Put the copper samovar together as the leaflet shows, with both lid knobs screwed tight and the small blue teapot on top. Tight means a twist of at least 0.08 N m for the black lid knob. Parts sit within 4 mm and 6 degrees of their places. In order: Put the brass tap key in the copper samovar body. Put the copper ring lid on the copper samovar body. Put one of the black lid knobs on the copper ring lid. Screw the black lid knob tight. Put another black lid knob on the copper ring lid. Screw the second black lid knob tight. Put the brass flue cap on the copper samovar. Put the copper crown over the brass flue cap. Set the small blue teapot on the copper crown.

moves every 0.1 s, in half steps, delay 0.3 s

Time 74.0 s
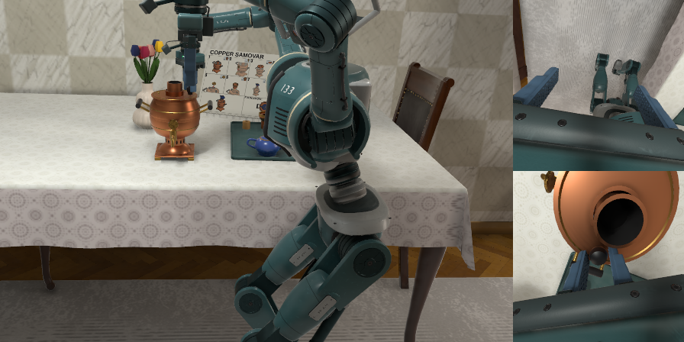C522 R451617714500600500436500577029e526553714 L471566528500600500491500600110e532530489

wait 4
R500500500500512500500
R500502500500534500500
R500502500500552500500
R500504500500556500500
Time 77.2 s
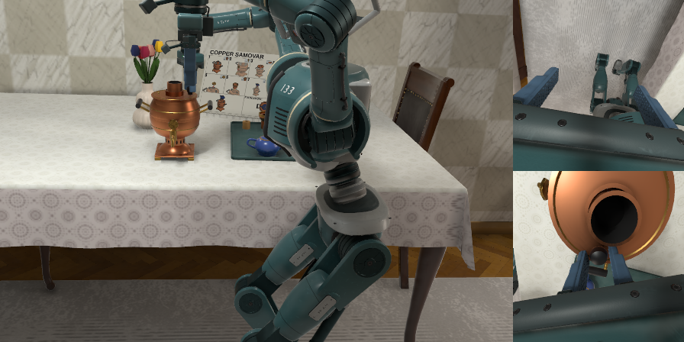C522 R451618714500600500440500580030e526553714 L471566528500600500491500600110e532530489

R500500500500502500496
R500500500500502500497
hold
hold
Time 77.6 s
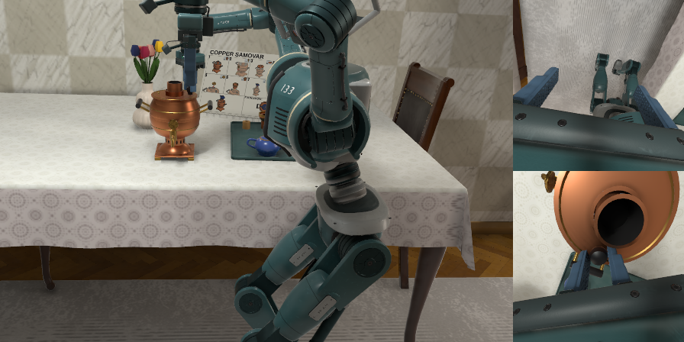C522 R451618714500600500436500577026e526554715 L471566528500600500491500600110e532530489

hold
R500500500500512500500
R500502500500534500500
R500502500500550500500
R500504500500556500500
R500504500500556500500
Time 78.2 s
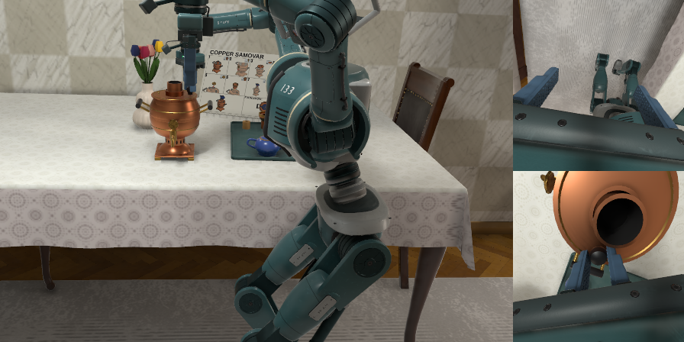C522 R451618714500600500438500579025e526554715 L471566528500600500491500600110e532530489

R500504500499556498500
R500504500499556498500
R500504500500558500500
R500504500500556500500
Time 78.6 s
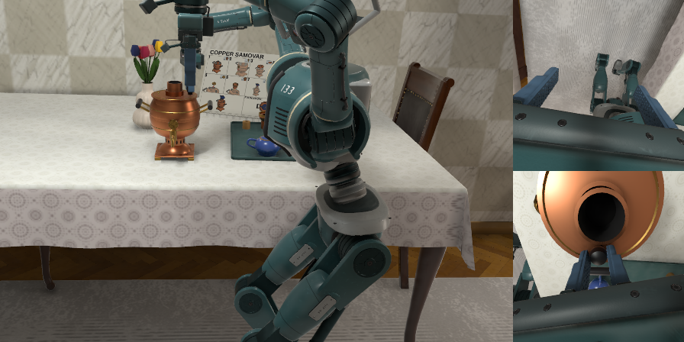C522 R451618714499600500472500596025e526551713 L471566528500600500491500600110e532530489

R500502500500556500500
R500504500500556500500
R500504500500558500500
R500504500499546498500
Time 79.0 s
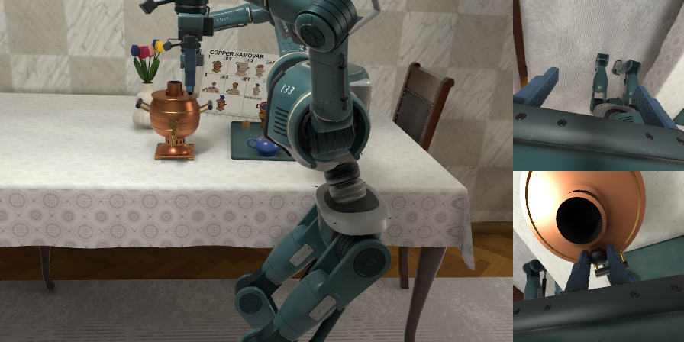C522 R451618714500600499512501599025e525547710 L471566528500600500491500600110e532530489

R500504500499522498500
hold
hold
R499502498500498500505
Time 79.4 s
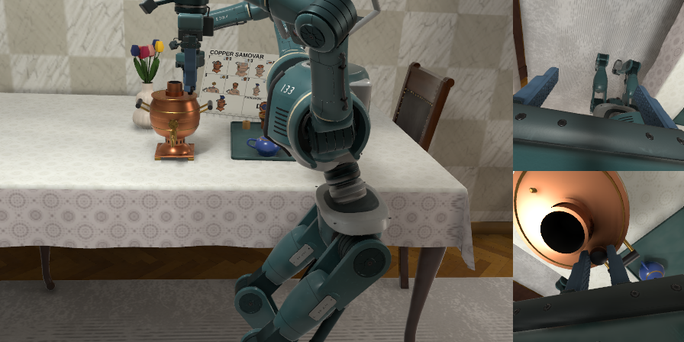C522 R451618714500600500549501587025e524544707 L471566528500600500491500600110e532530489

R499502498500492500500
R498500501500454500500
R500498500500412500500
R500500500500390500500
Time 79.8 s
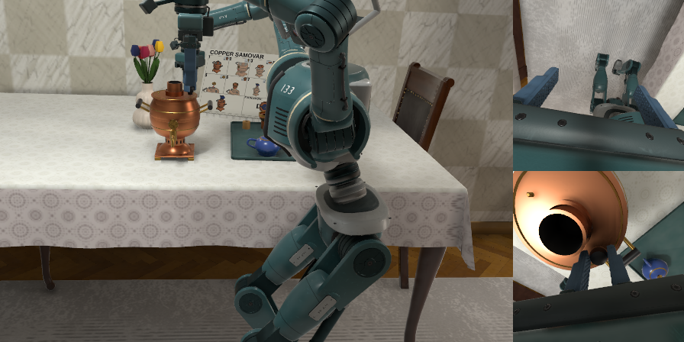C522 R451618714500600499551500586030e524544707 L471566528500600500491500600110e532530489

R500500500500386500500
R500500500500386500500
R500498500500394500500
R500500500500430500500
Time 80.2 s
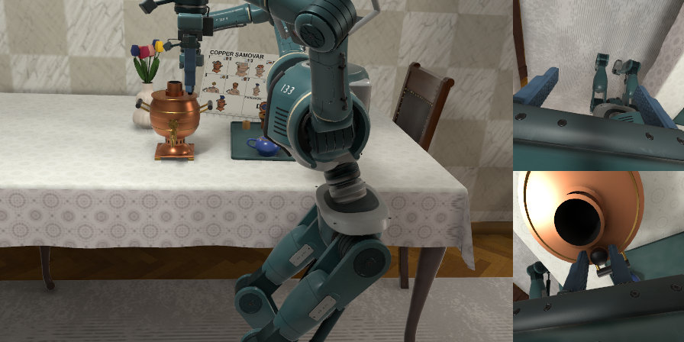C522 R451618714500600500502500600030e525549711 L471566528500600500491500600110e532530489

hold
hold
R500500500500500500497
R500500500500500500496
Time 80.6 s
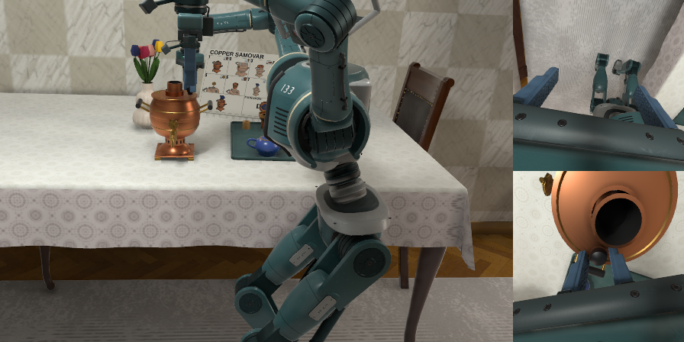C522 R451618714500600500437500578030e526555715 L471566528500600500491500600110e532530489

R500500500500500500508
R500500500500500500497
hold
hold
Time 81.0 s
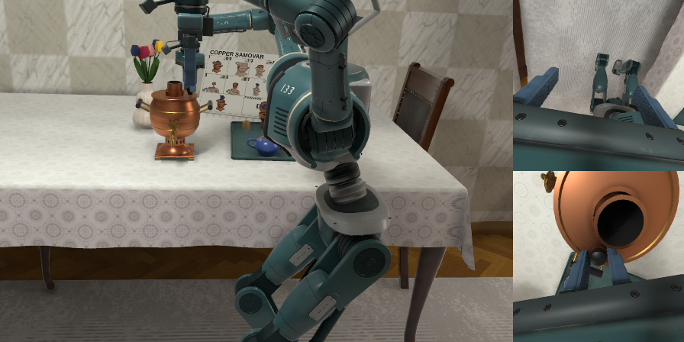C522 R451618714500600500435500576026e526555715 L471566528500600500491500600110e532530489

hold
hold
R500502500500512500500
R500502500500534500500
R500504500500552500500
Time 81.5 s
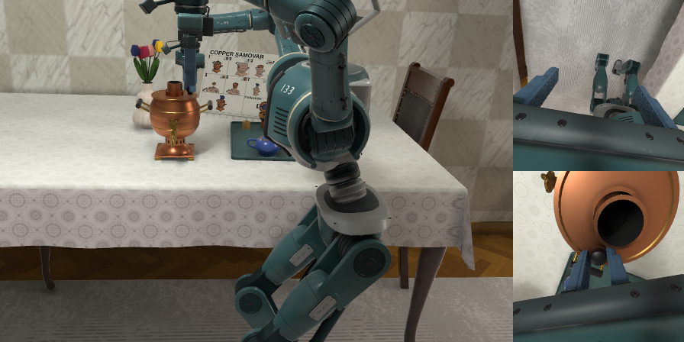C522 R451618714500600500435500576024e526555715 L471566528500600500491500600110e532530489

R500504500500558500500
R500504500500556500500
R501504497500556500500
R501504497500558500500
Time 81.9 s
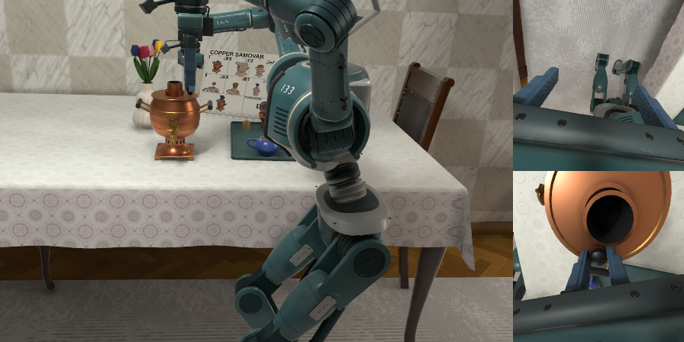C522 R451618714500600500457500590024e526554714 L471566528500600500491500600110e532530489

R502504499499558498500
R500504500499556498500
R500504500500556500500
R500502500500556500500
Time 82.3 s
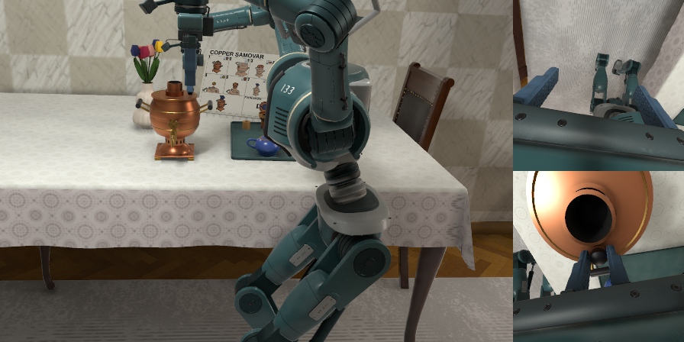C522 R451618714500600500497500600024e525550712 L471566528500600500491500600110e532530489

R500502500500558500500
R500502500500544500500
R499502498500522500500
hold
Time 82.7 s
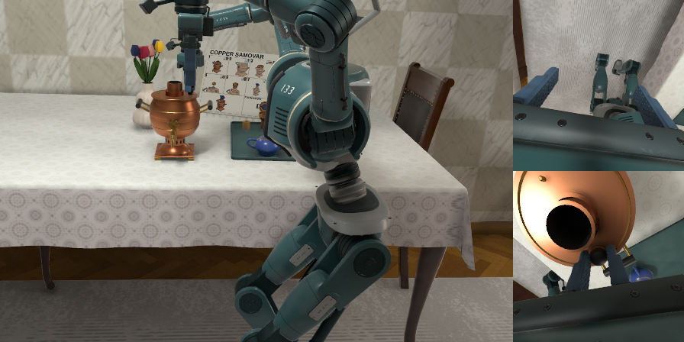C522 R451618714500600500536500593024e525547710 L471566528500600500491500600110e532530489

hold
hold
R500502500500500500505
R502500499500492500500
R502500499500454500500
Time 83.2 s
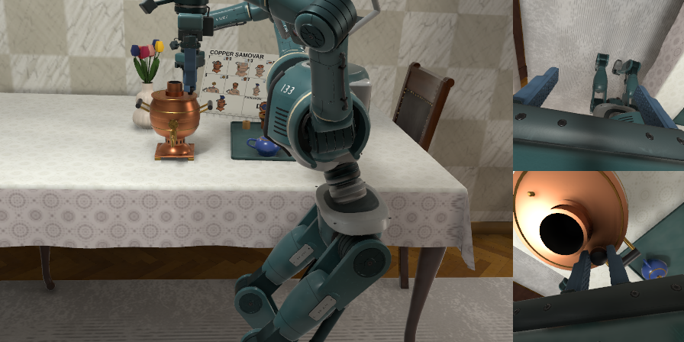C522 R451618714500600500550500587024e524545708 L471566528500600500491500600110e532530489

R500498500500412500500
R500500500500390500500
R498498501500388500500
R500500500500388500500
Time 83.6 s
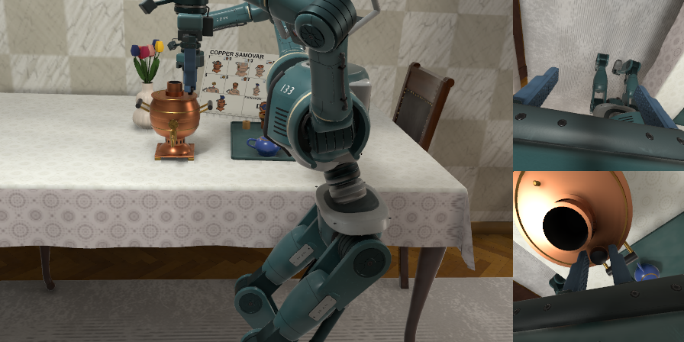C522 R451618714500600500531500595029e525546709 L471566528500600500491500600110e532530489

R500502500500394500500
R500502500500430500500
hold
hold
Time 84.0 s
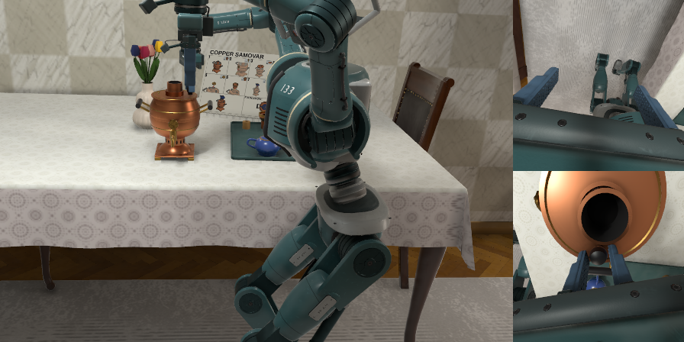C522 R451618714500600500453500588029e526554714 L471566528500600500491500600110e532530489

R500500500499500498497
R500500500499500498508
R500500500500500500508
hold
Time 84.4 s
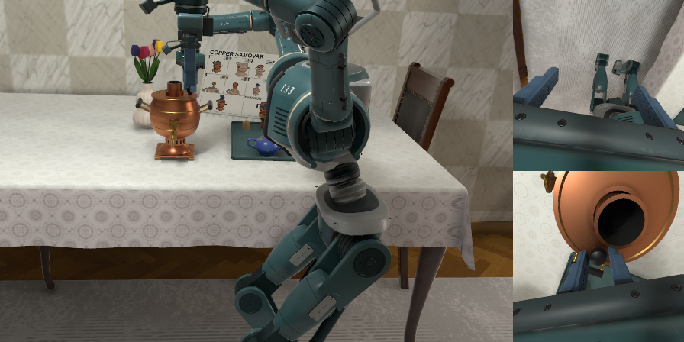C522 R451618714500600500436500577029e526557716 L471566528500600500491500600110e532530489

R500500500500500500508
R500500500500500500508
hold
hold
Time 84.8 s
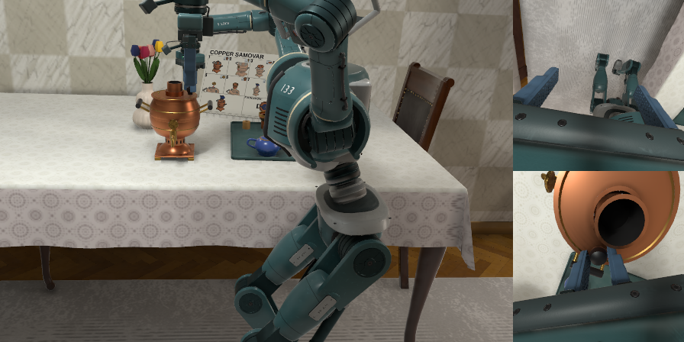C522 R451618714500600500436501577025e526557716 L471566528500600500491500600110e532530489

R500500500500500500508
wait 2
R500500500500514500500
R500502500500534500500
R500504500500550500500
R500504500500556500500
R500504500500556500500
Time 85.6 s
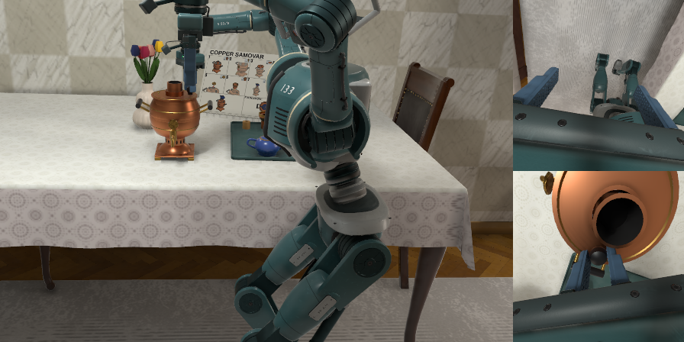C522 R451618714500600500441500581025e526556716 L471566528500600500491500600110e532530489

R500504500500556500500
R500504500500558500500
R500504500500558500500
R500504500500556500500
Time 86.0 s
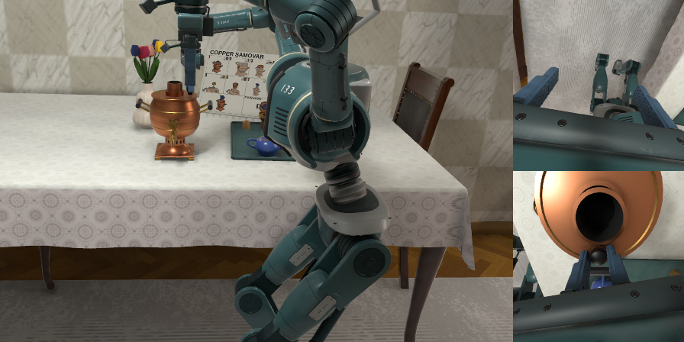C522 R451618714500600500476500597025e526553714 L471566528500600500491500600110e532530489

R500504500500556500500
R500504500499556498500
R500504500499556498500
R500504500500546500500
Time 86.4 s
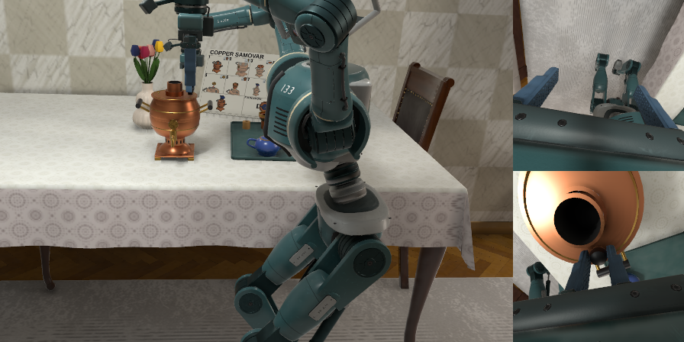C522 R451618714499600500517500599025e525550712 L471566528500600500491500600110e532530489

R500504500500524500500
hold
hold
R499502498500500500515
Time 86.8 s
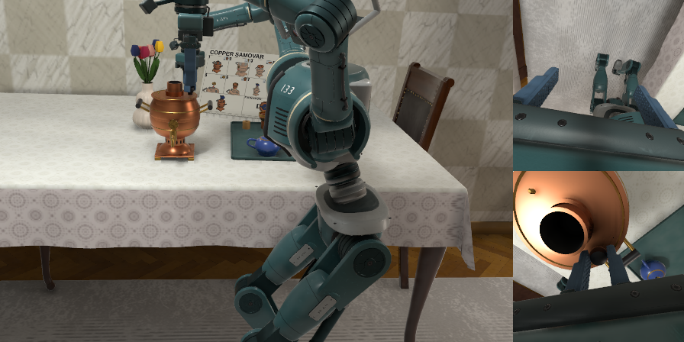C522 R451618714499600500550500587025e525546709 L471566528500600500491500600110e532530489

R499502498500492500505
R499500498500454500500
R500498500500412500500
R500498500500390500500
R500500500500386500500
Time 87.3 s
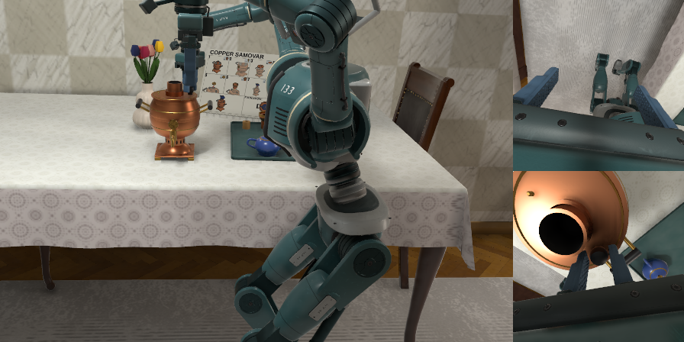C522 R451618714500600500549500587031e524546709 L471566528500600500491500600110e532530489

R500500500500386500500
R501500502500394500500
R501500502500432500500
R500502500500474500500
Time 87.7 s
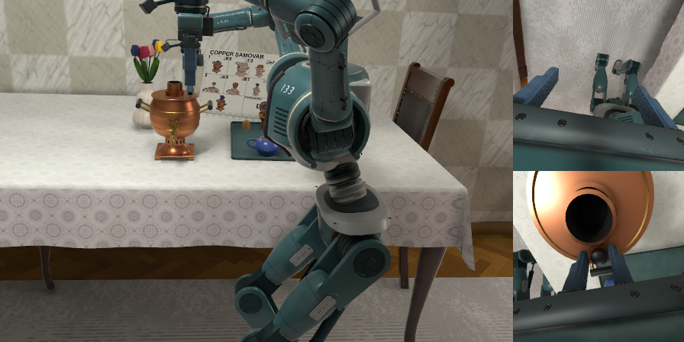C522 R451618714500600500481500598030e526553714 L471566528500600500491500600110e532530489

hold
R500500500500500500497
hold
hold
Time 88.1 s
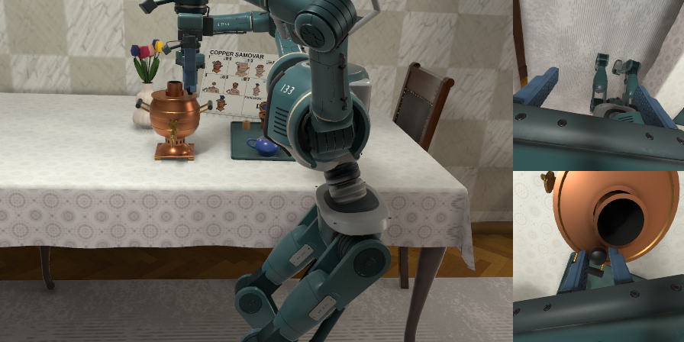C522 R451618714500600500436500577030e526558717 L471566528500600500491500600110e532530489

R500500500500500500497
hold
R500500500500500500497
hold
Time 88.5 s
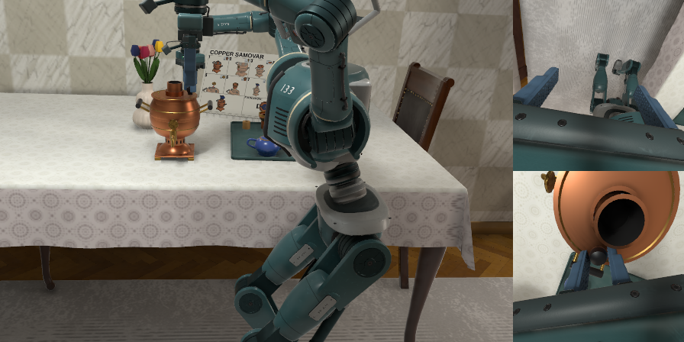C522 R451618714500600500436500577027e526558717 L471566528500600500491500600110e532530489

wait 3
R500500500500522500500
R500500500500546500500
R500500500500558500500
R500500500500556500500
R500500500500556500500
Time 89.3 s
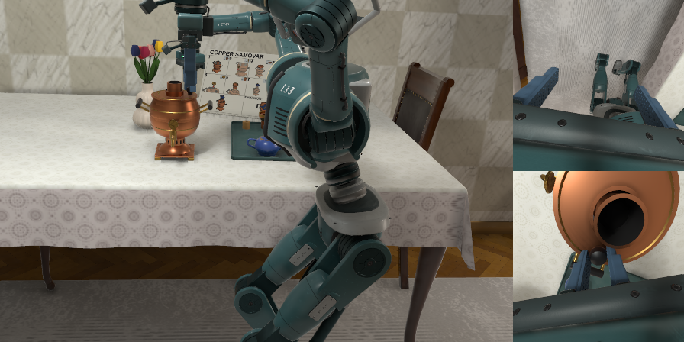C522 R451618714500600500440500580025e526557716 L471566528500600500491500600110e532530489

R500500500500556500500e496476484
R499500498500556500500
R499500498500556500500
R500500500500556500500
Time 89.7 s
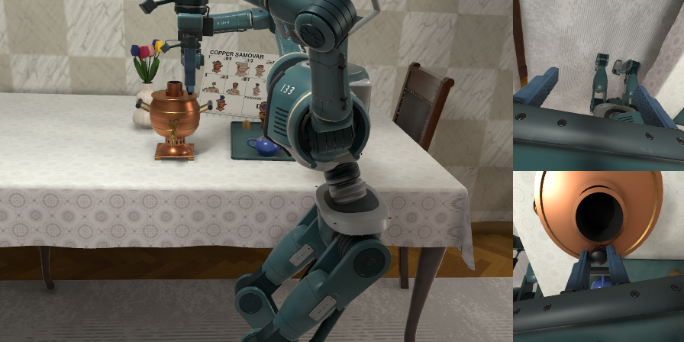C522 R451618714500600500477500597025e526554715 L471566528500600500491500600110e532530489

R500500500500556500500
R500500500500558500500
R500500500500554500500
R500500500500534500500
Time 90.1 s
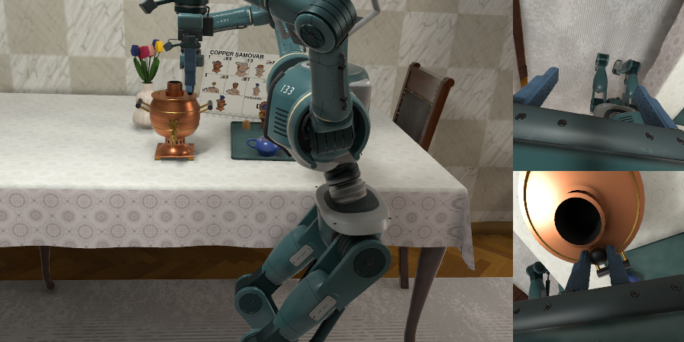C522 R451618714500600500517500599025e525549712 L471566528500600500491500600110e532530489

hold
hold
hold
R500500500500500500505
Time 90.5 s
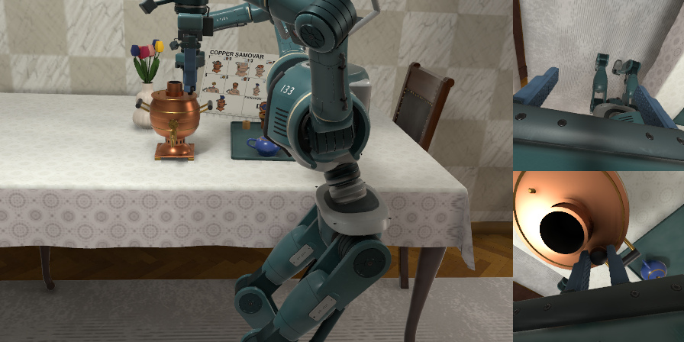C522 R451618714500600500550500587025e525546709 L471566528500600500491500600110e532530489

hold
hold
hold
R500500500500474500500
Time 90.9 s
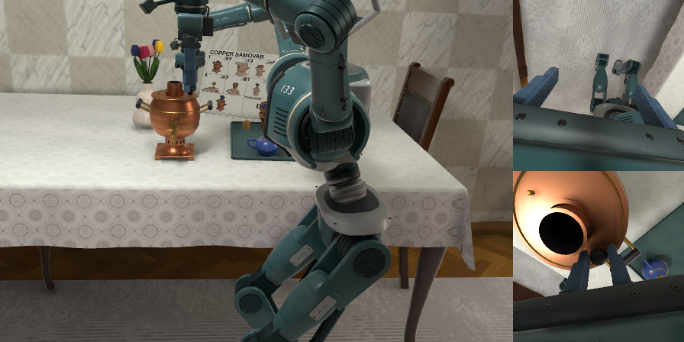C522 R451618714500600500551500586030e525546709 L471566528500600500491500600110e532530489

R500500500500432500500
R500500500500400500500
R500500500500388500500
R502500499499386498500
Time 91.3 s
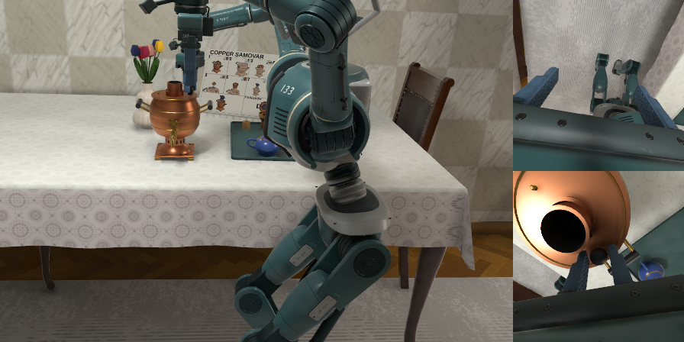C522 R451618714500600500539500592030e525547710 L471566528500600500491500600110e532530489

R502500499499386498500
R500500500500410500500
R500500500500454500500
R500500500500488500500
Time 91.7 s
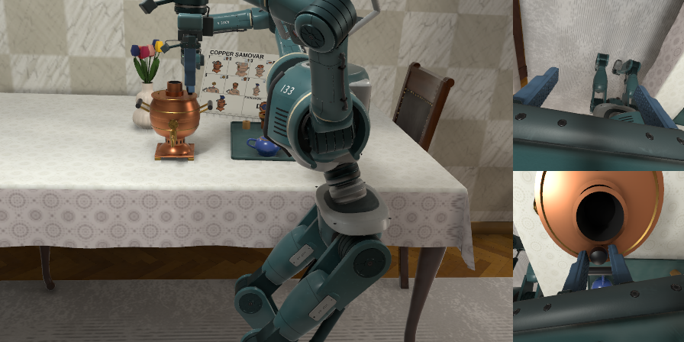C522 R452618714500600499462501593030e526554715 L471566528500600500491500600110e532530489

R500500500
R500500500500500500497
hold
R500500500500500500497
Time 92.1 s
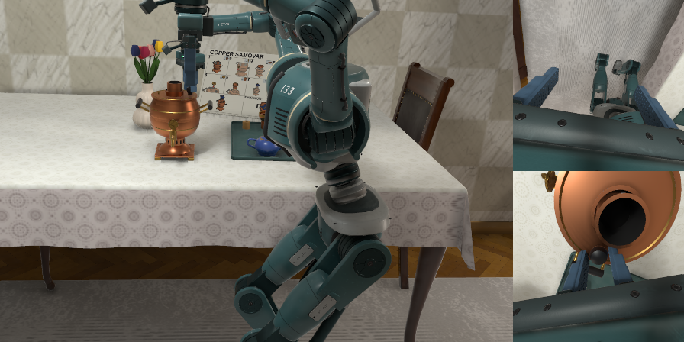C522 R451618714500600500436500577030e526558717 L471566528500600500491500600110e532530489

hold
R500500500500500500497
hold
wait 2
R500500500500524500500
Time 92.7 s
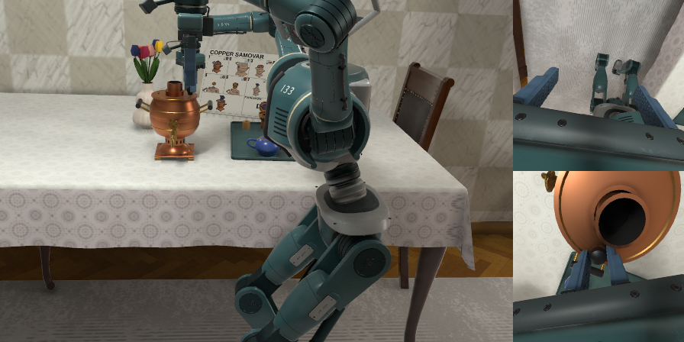C522 R452618714500600500436500577024e526558717 L471566528500600500491500600110e532530489

R500500500500546500500
R500500500500556500500
R500500500500556500500
R498500501500556500500
R497500499500556500500
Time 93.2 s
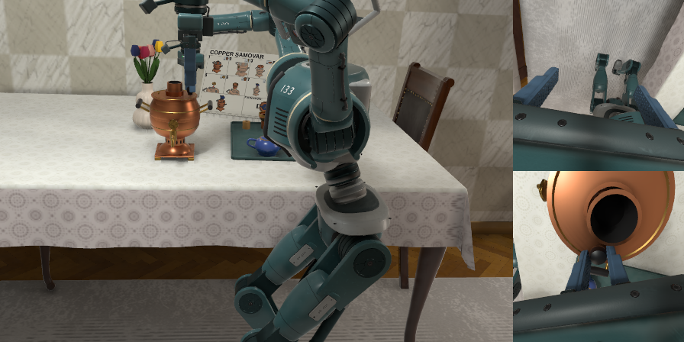C522 R452618714500600500453501588024e526557716 L471566528500600500491500600110e532530489

R497500499500556500500e497476486
R497500499500556500500
R497500499500556500500
R500500500500556500500
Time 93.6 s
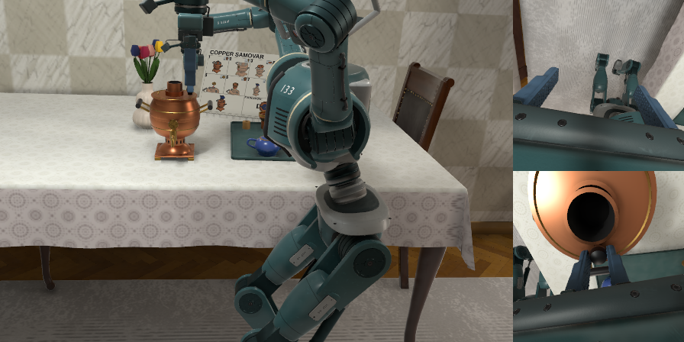C522 R451618714500600500491500600024e526553714 L471566528500600500491500600110e532530489

R500500500500558500500
R498500501500554500500
R498500501500534500500
hold
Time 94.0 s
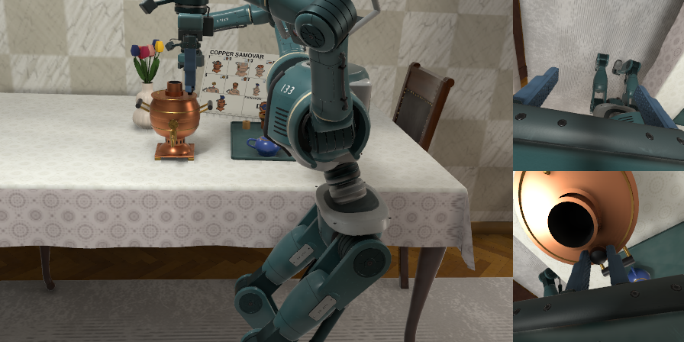C522 R451618714500600499532501595024e525549711 L471566528500600500491500600110e532530489

hold
R500500500500500500505
hold
R500500500500492500500
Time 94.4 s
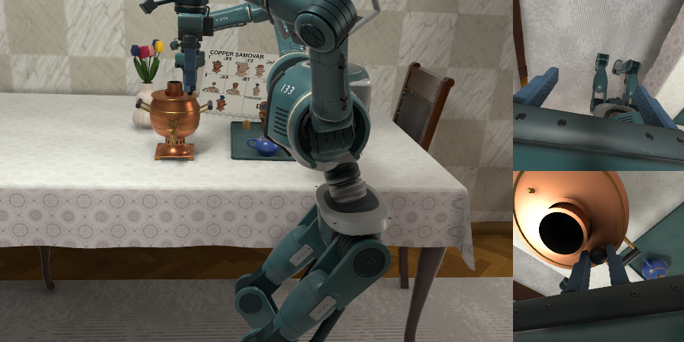C522 R451618714500600499550501586024e524546710 L471566528500600500491500600110e532530489

R500500500500454500500
R500500500500412500500
R500502500500390500500
R502500499500386500500
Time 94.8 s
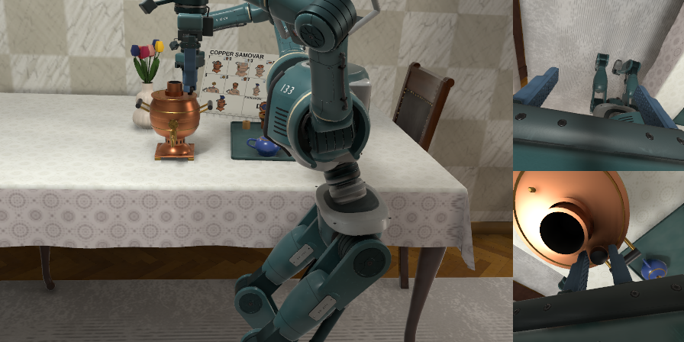C522 R451618714500600499546500589029e525547710 L471566528500600500491500600110e532530489

R502500499500386500500
R500500500500394500500
R500500500500432500500
R501500502500472500500
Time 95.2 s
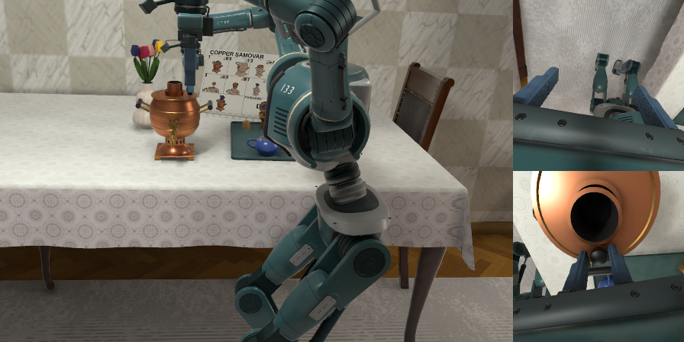C522 R452618714500600500471501596029e526553714 L471566528500600500491500600110e532530489

hold
R500500500500500500497
hold
R500500500500502500497
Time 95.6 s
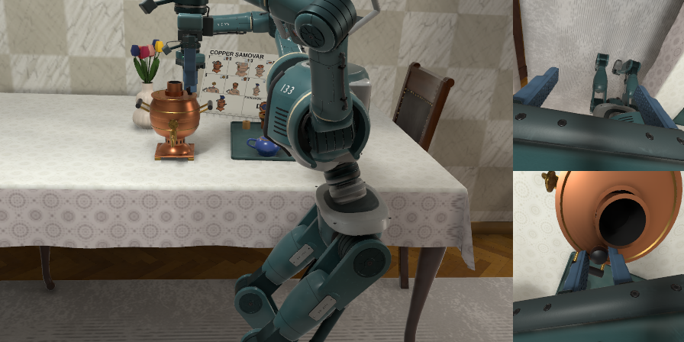C522 R452618714500600500435500576029e526558717 L471566528500600500491500600110e532530489

hold
hold
hold
R500500500500522500500
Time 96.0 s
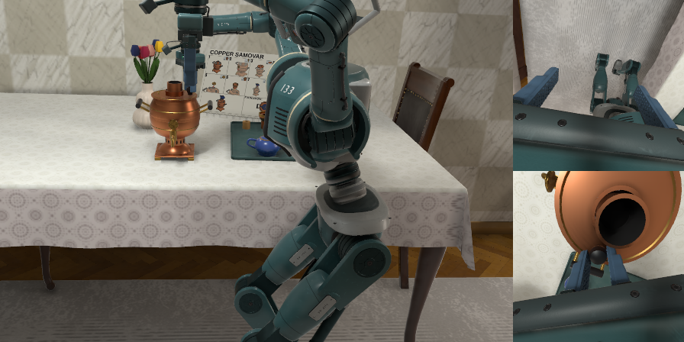C522 R451618714500600500436500577025e526558717 L471566528500600500491500600110e532530489

R499500498500544500500
R499500498500556500500
R500502500500558500500
R500500500500556500500e499476487
R500500500500556500500
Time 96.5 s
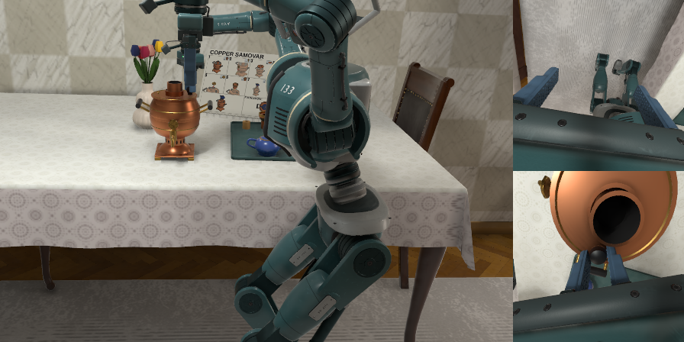C522 R451618714500600500448500585025e526557716 L471566528500600500491500600110e532530489

R500500500500556500500
R498500501500556500500
R499500503500556500500
R499500503500558500500
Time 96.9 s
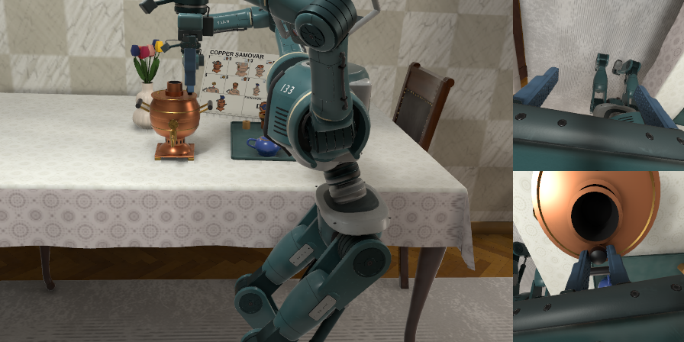C522 R451618714500600500486500599025e526552714 L471566528500600500491500600110e532530489

R500500500500558500500
R500502500500552500500
R500502500500534500500
hold
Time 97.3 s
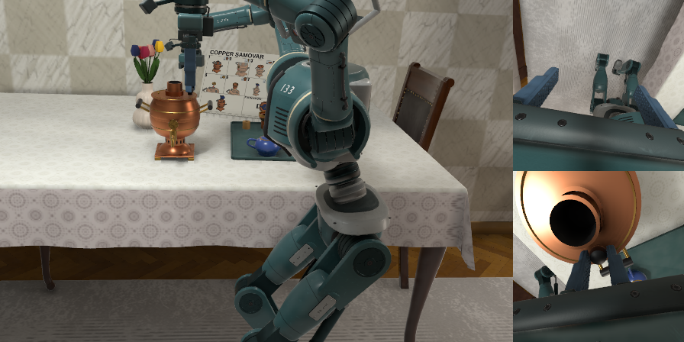C522 R452618714500600499527501596025e525549712 L471566528500600500491500600110e532530489

hold
hold
R500502500500500500505
hold
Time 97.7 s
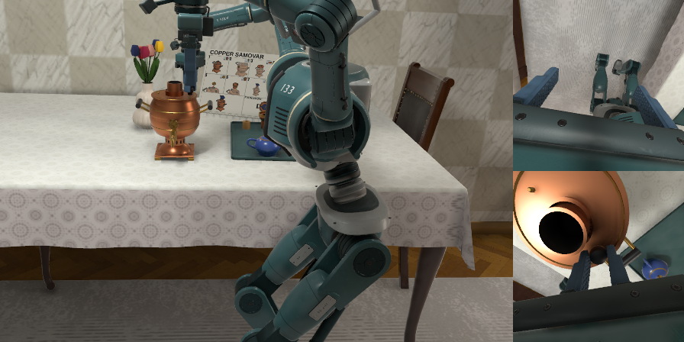C522 R452618714500600500550501586025e525547710 L471566528500600500491500600110e532530489

hold
hold
R500498500500474500500
R500498500500432500500
R501498502500400500500
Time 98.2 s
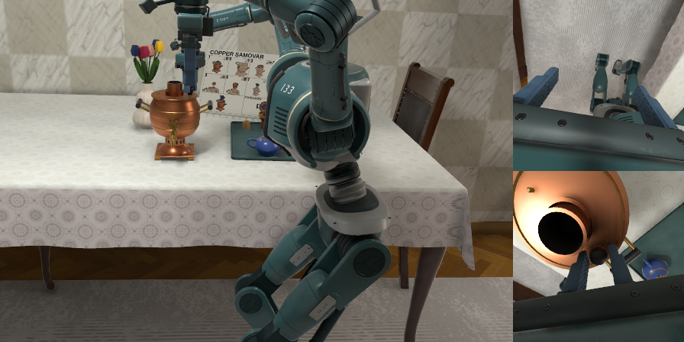C522 R452618714500600500550501586030e525547710 L471566528500600500491500600110e532530489

R499500503500388500500
R498502501500386500500
R500502500500386500500
R500500500500410500500
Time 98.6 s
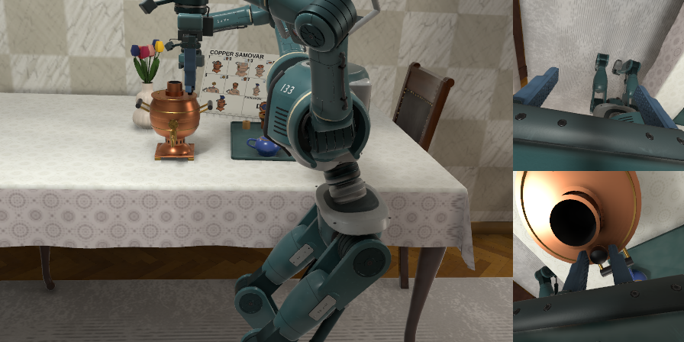C522 R452618714500600499512501599030e526551713 L471566528500600500491500600110e532530489

R500500500500454500500
hold
hold
R500500500500500500497
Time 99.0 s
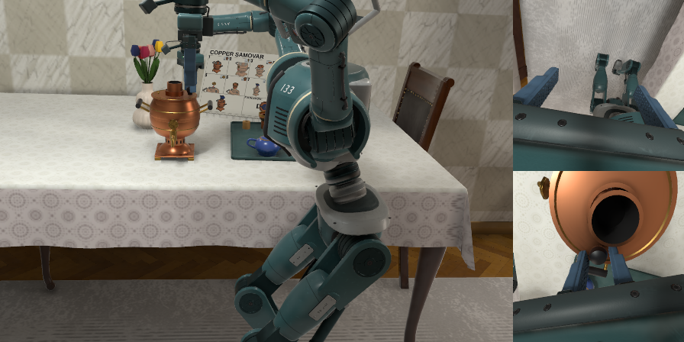C522 R451618714500600499440500580030e526558717 L471566528500600500491500600110e532530489

hold
hold
R500500500500500500497
hold
